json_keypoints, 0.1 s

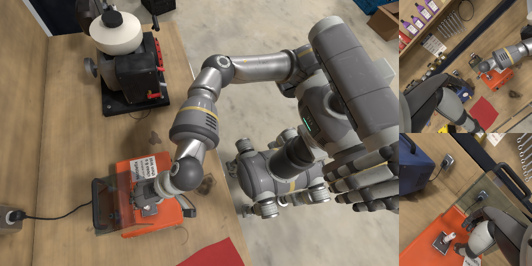R 719 104 224, 8 -2 -100, 100 1 8, 33, tips 13 16 104, 18 62 105, 3 62 105, -10 62 102, -23 64 92. L 385 197 573, 0 0 -100, -100 0 0, 81, tips 13 10 103, 18 -89 104, 3 -89 105, -11 -90 102, -24 -88 86. Camera 632 212 837, -15 -42 -90, -97 25 5
{"right": {"points": [710.0, 106.4, 343.9, 692.9, 103.6, 222.2, 745.9, 103.9, 226.4], "thumb": [13.0, 16.4, 104.2], "index": [18.2, 62.1, 105.4], "middle": [3.3, 62.3, 105.1], "ring": [-10.4, 62.4, 102.4], "little": [-22.7, 64.1, 92.0]}, "left": {"points": [385.0, 197.0, 693.2, 334.7, 196.8, 573.2, 435.3, 196.9, 573.2], "thumb": [12.6, 10.3, 103.3], "index": [17.8, -89.0, 104.3], "middle": [3.4, -89.5, 105.3], "ring": [-10.6, -90.1, 102.1], "little": [-23.6, -87.9, 85.7]}}

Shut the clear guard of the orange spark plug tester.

{"right": {"points": [671.1, 106.2, 382.1, 662.0, 103.9, 259.5, 715.0, 104.3, 267.3], "thumb": [13.1, 16.5, 104.2], "index": [18.2, 62.3, 105.4], "middle": [3.3, 62.9, 105.6], "ring": [-10.4, 63.0, 102.4], "little": [-22.6, 64.3, 91.9]}, "left": {"points": [384.3, 196.7, 693.5, 334.1, 196.6, 573.5, 434.7, 196.6, 573.5]}}
